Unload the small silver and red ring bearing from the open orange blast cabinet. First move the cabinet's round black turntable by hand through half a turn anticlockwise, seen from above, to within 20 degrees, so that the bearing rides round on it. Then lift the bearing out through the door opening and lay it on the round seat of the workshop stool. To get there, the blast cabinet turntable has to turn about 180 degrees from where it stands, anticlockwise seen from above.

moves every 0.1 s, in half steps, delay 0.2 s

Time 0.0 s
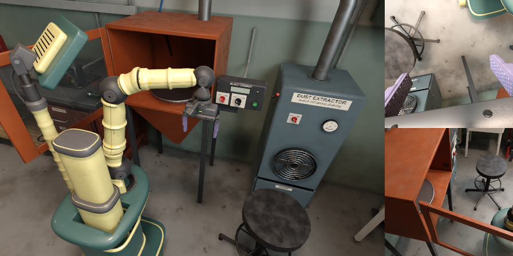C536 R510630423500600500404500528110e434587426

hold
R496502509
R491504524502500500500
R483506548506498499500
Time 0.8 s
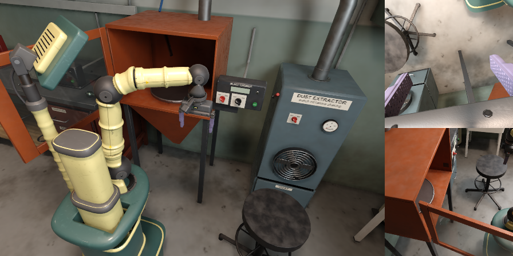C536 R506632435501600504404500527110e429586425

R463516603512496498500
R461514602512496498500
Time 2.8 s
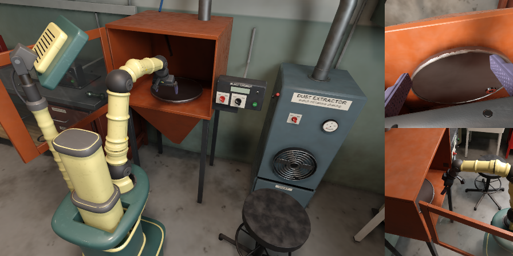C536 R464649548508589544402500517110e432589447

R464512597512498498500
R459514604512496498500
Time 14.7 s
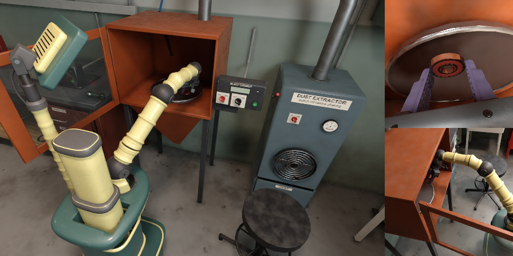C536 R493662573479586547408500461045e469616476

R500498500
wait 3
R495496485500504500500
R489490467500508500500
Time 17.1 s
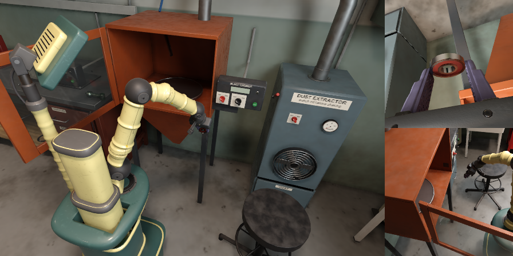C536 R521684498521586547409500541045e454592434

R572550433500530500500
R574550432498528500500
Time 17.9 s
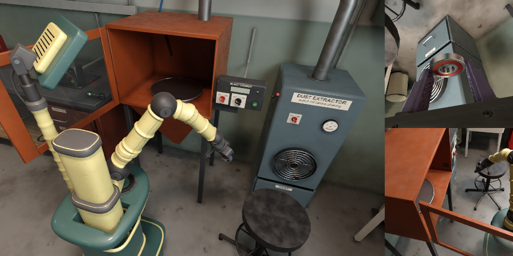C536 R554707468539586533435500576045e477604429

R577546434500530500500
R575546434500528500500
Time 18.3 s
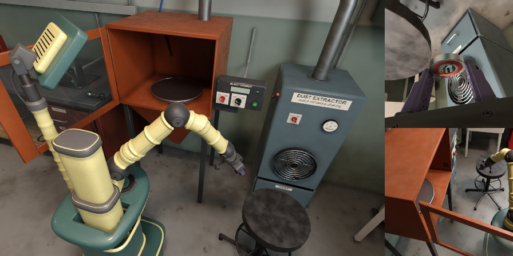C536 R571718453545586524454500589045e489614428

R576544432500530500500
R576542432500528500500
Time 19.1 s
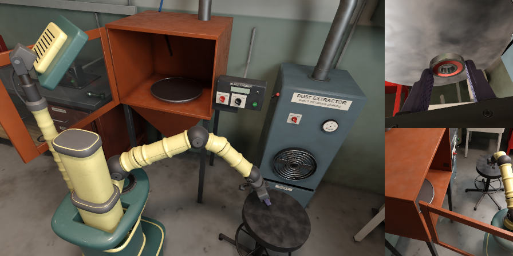C536 R604737423551586503495500600045e510644431

R512504487
hold
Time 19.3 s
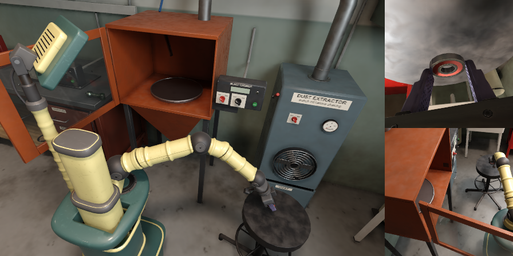C536 R609740418551586499502500600045e512651431

hold
hold
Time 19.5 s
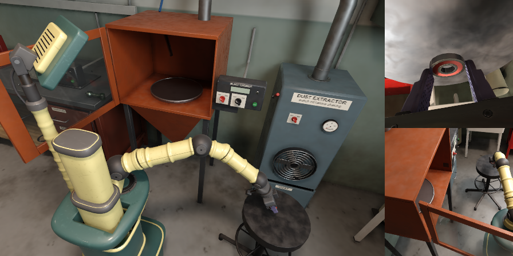C536 R611741416551586498504500600045e513653431

R510512500
R522526498500502500500
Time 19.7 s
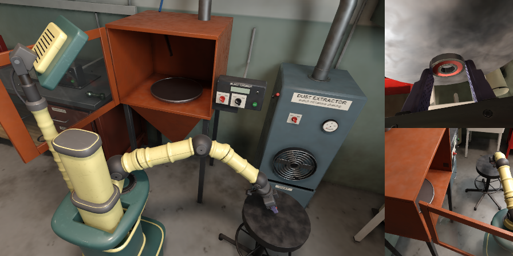C536 R611740416551586498504500600045e513653431

R532540496
R536544497
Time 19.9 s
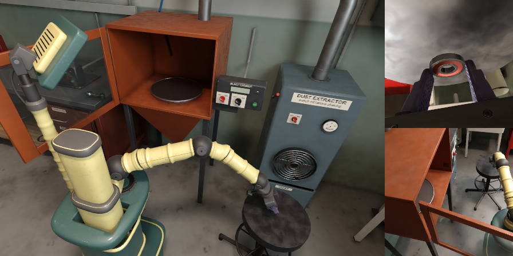C536 R612741416551586498504500600045e514655431

R526544499
R514536499
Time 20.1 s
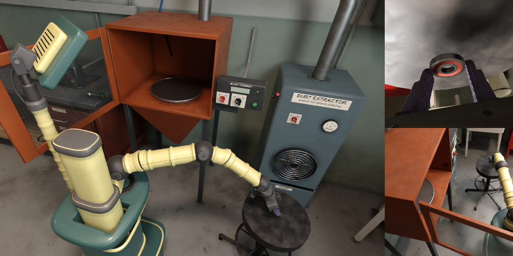C536 R616747416551586498505500600045e516662430

R506524499
R502518500
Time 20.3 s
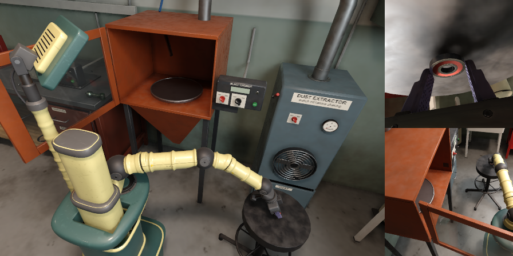C536 R619752416551586498505500600045e517670429

hold
hold
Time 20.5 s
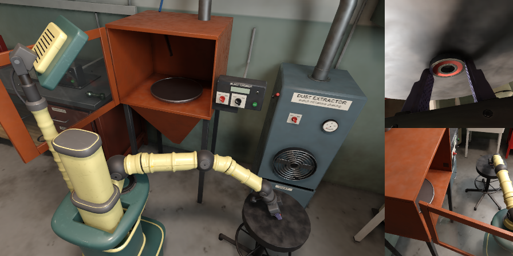C536 R619754415551586498505500600045e518673428

R498502500
R498500500500500500526
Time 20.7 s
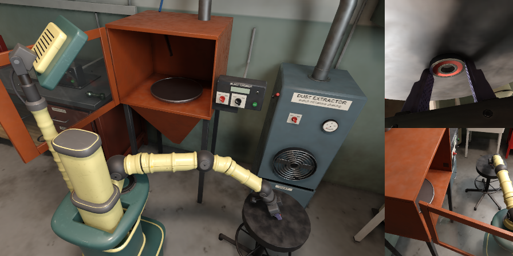C536 R619754415552586498505500600045e518674428

hold
R500500500
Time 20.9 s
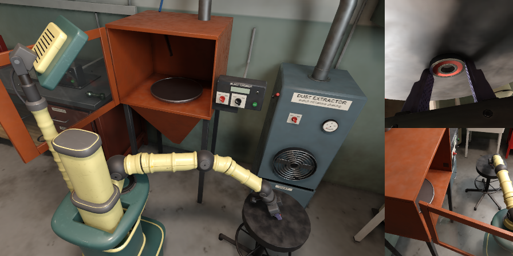C536 R619754415552586498505500600045e518674428

hold
R500496500
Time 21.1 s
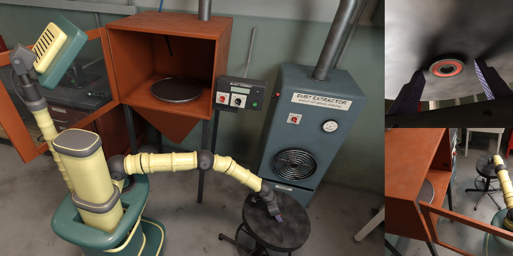C536 R619754415552586498505500600071e518673428

R500484500
R498468500
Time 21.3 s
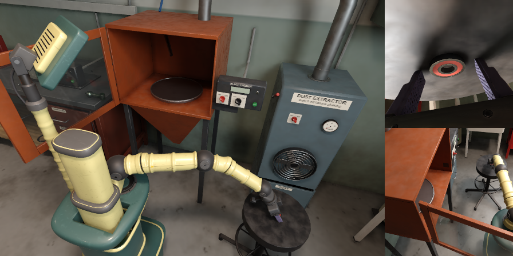C536 R619754415552586498505500600071e518674428

R490452502
R480440502500500500539
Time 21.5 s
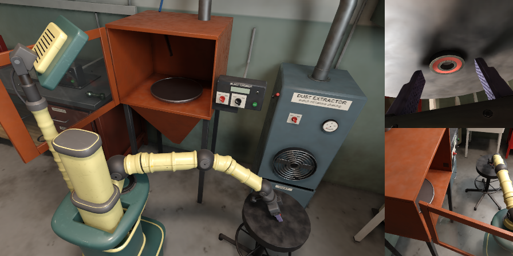C536 R619752415552586498505500600071e517672428

R462432501
R445430501
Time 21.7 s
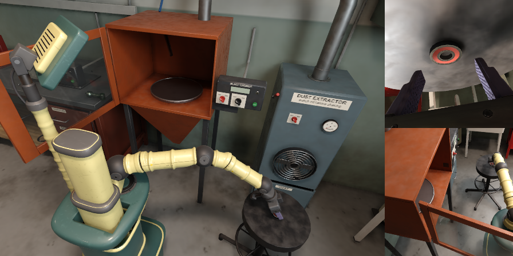C536 R618746416552585498505500600073e517667429

R441434501
R447442502
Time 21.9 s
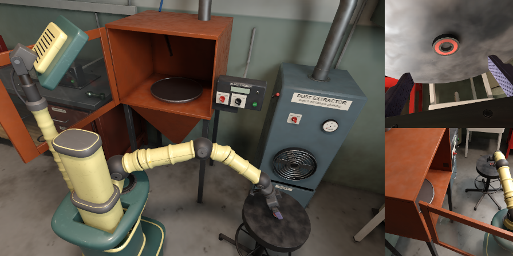C536 R613739416552585498505500600110e514657430

R460458502e472444514
R474474501e482468512
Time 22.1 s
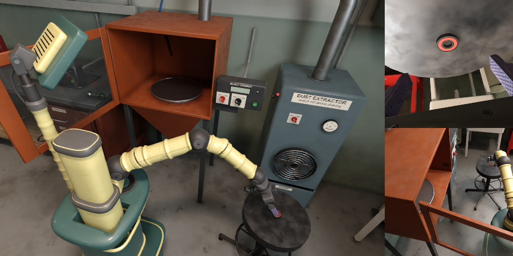C536 R606732416552585498505500600110e510645431

R488488500e493486504
Re498496500
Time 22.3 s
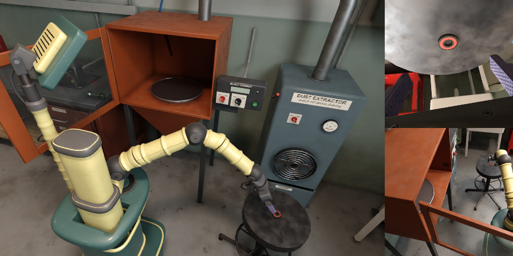C536 R602728416552585498505500600110e507638432

hold
hold
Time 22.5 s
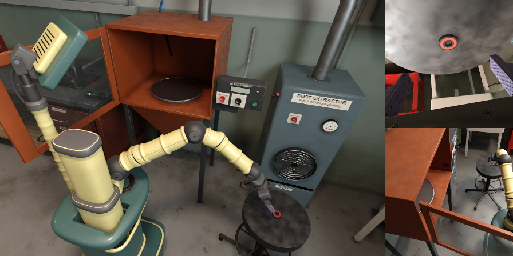C536 R601727416552585498505500600110e506636433

hold
hold
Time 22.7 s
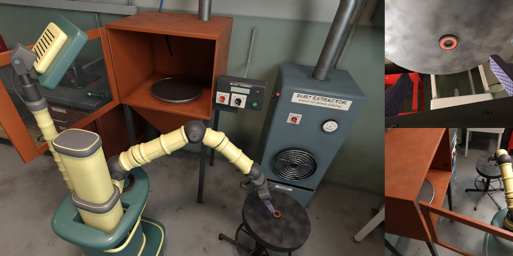C536 R602727416552586498505500600110e506636433

hold
hold
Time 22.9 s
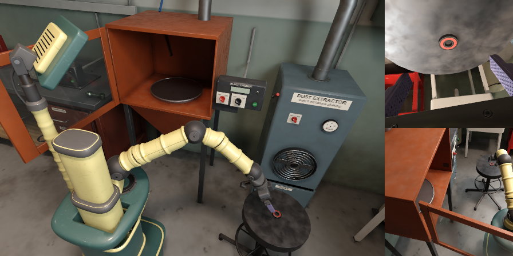C536 R602727416552586498505500600110e506636433

hold
hold
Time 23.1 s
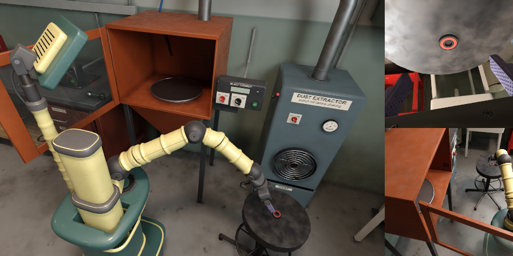C536 R602727416552586498505500600110e506636433

hold
hold
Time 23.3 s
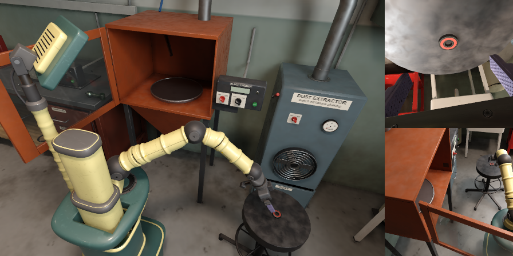C536 R602727416552586498505500600110e506636433

done
